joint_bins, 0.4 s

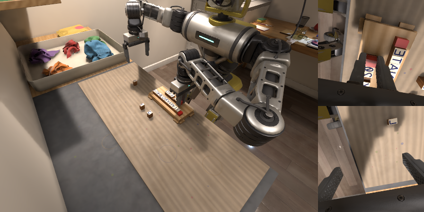R joints 104 80 -88 138 -76 99 -31, 280 -277 132, 0 0 -100, 100 1 0, 110. L joints 80 27 -84 131 84 -97 15, 272 55 54, 0 0 -100, 100 1 0, 19. Torso joints 322. Base. Camera 640 348 513, -43 -53 -73, -78 62 2

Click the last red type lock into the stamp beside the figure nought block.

128 128 128 128 128 128 128 255 127 128 127 128 126 129 128 0 128 128 128 128
